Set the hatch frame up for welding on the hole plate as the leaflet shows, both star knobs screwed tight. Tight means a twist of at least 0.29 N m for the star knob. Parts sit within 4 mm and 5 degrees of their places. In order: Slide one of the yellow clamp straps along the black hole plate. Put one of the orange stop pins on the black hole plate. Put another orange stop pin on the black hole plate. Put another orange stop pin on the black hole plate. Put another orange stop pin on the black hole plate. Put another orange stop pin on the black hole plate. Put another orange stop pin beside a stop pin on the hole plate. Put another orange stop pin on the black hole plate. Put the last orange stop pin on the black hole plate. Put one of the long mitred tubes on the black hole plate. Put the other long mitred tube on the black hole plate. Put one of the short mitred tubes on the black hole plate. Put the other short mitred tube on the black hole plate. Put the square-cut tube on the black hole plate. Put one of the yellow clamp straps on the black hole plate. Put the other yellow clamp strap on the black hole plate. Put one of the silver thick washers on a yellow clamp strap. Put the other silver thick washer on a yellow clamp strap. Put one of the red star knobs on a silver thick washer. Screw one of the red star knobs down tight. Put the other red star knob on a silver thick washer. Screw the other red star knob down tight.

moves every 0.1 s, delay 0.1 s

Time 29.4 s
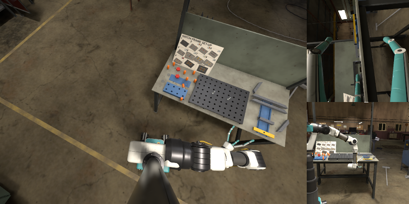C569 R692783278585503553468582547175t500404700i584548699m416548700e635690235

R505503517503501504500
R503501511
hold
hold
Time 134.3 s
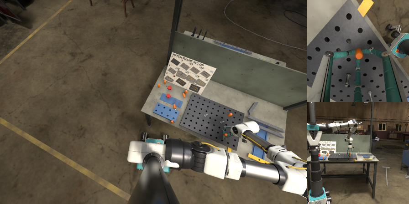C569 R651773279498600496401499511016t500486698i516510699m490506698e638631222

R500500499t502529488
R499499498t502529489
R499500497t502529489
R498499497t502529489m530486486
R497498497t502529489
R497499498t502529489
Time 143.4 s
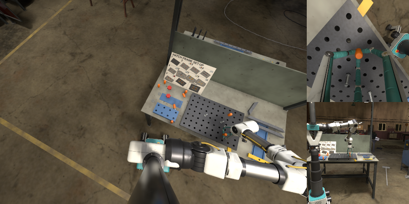C569 R651773280499600495401499511016t500486699i516509699m491507698e638631222

R500498502t502529488m528486487
R501498501t502529488
R501499501t502529488
R501500502t502529488
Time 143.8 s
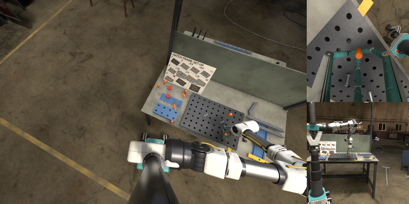C569 R651773280498600495401499511016t500486698i516509699m491507698e638631222

R502500502t502529488
R500501501t502529489
R499501500t502528489
Rt502528489
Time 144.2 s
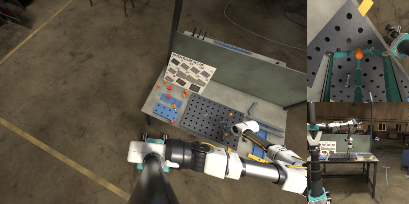C569 R652773280498600495401499511016t500487698i517510699m491507698e638631223

R499502500t502528489
Rt502528489i456471473
R500501500t502528489
R501500500t502528489
Rt502528489
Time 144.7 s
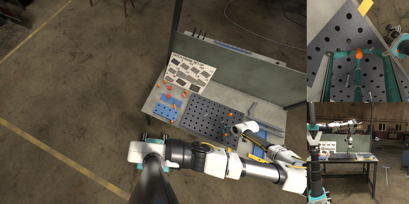C569 R652773280499600495401499511016t500487698i517510699m491507698e639631222

R500500499t502528489
Rt502528489
R500501499t502528488m528485486
Rt502528488
Rt502528489
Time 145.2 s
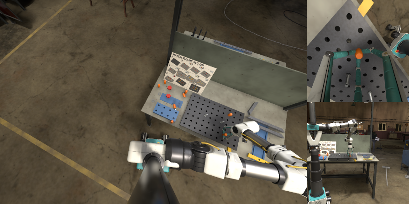C569 R652773280498600495401499511016t500487698i516510699m491507698e638631222

R501500497t502528489
R502500497t502528489
R502499497t502528489
R501498496t502528489m529484486
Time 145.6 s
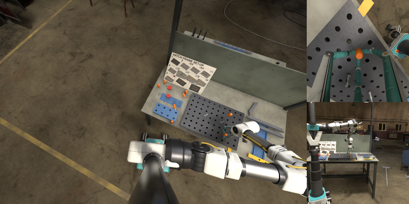C569 R652773279498600495401499511017t500487698i516511699m490507698e638630222

R500499497t502528489
R499500498t502528489
R499501498t502528489m530485486
Rt502528489
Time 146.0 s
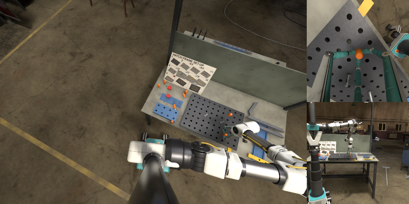C569 R652773279498600495401499511016t500487698i516511699m490507698e638630222

R499502498t502528489
Rt502528489
R499501497t502528489
R499500495t502528489
Rt502528489
R498499494t502528489
R498499495t502528489
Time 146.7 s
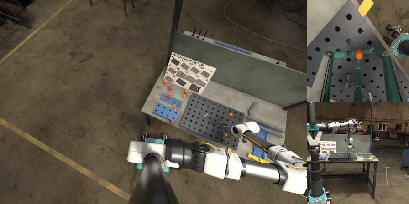C569 R652773279499600496401499511016t500487698i516511699m490507698e638630222

R498500497t502528489
R498501498t502528489
Rt502528489
R499502498t502528489
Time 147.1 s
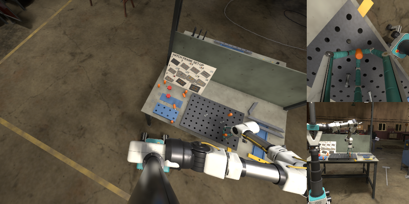C569 R651773279499600495401499511016t500487698i516510699m490507698e638630222

Rt502528489m530486486
R497501497t502528489
R496500496t502528489
R496500495t502528489
R496499496t502528489
R496499497t502528489
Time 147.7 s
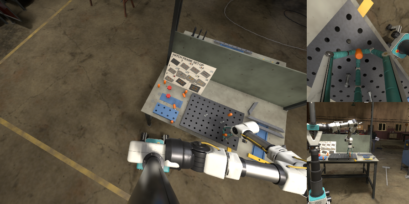C569 R651773279499600496401499511017t500486698i515510699m490507698e638630222

R497500498t502528489i458470473
R497501498t502528489
R497502498t502528489
R497502499t502528489
R497502498t502528489
Rt502528488
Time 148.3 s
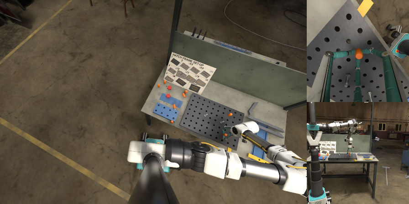C569 R651773279499600495401499511016t500486698i516510698m490506698e638630222

R495500498t502528488m530487486
R494500498t502528489
R494500498t502529489
R496499499t502529488
R497500499t502529488
Rt502529488
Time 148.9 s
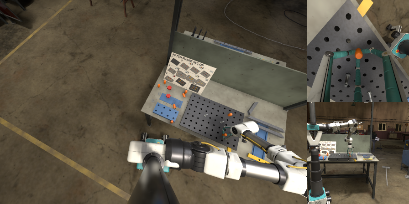C569 R650773279499600495401500511017t500486698i516509698m490506698e637630222

Rt502529488
Rt502529488
Rt502529488
R497500499t502529488
Rt502529488
R498498499500500500500t502529488
Rt502529488
Rt502529488
Rt502529488
R498499499t502525491i463474479m525489489
Rt501511497i484489493m511495496
Rt500499500i500500501m499500500
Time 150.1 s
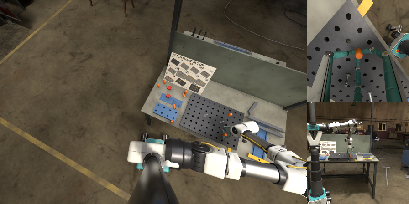C569 R650773279499600495401499511017t500486699i516509699m490506698e637630222

Ri501501500m499501500
Rt500499500i501501500m499501500
Rt500499500i501501500m499501500
Rt500496500i503502500m496503500
Rt500490500i508504500m489506500
R499499500t500490500i506503500
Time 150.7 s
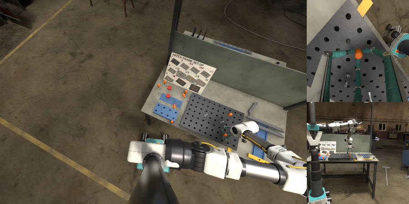C569 R650773279499600495401499511026t500481699i520512699m486509699e638630222

Rt500494500i503501500
Ri499500500
Rm499500500
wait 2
R498491499
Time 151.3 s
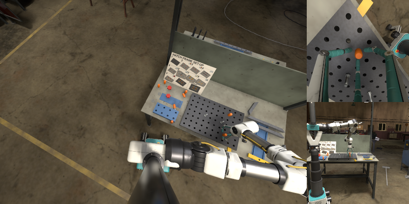C569 R651773279499600495401499511042t500472699i524514699m477513699e638630222

R497483499
R497470499
R496461500
R492458506500499500500
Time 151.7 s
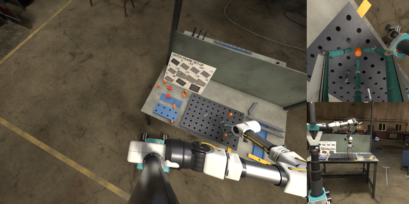C569 R650767279499600495401500511042t500472699i524514699m477513699e636627221

R485461516
R476473529500498500500
R470484541500497500500
R465493549500496500500
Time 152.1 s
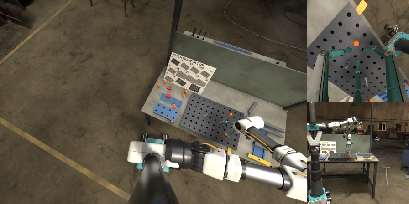C569 R644755287499600495400500509042t500472699i524514699m477513699e635623219

R465496553501496500500
R463496555501496500500
R462495556501496500500
R460496555501497500500
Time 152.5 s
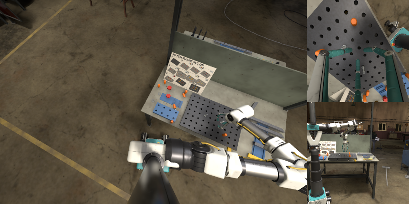C569 R634754303499600496400500505042t500472699i524514699m477513699e639632225

R461497554501497500500t500499500
R461497554501496500500t500504499i495496499m505497499
R462496555501496500500t500501500i500499500m500500501
R461496555501496500500t500505499i494496498m506497499
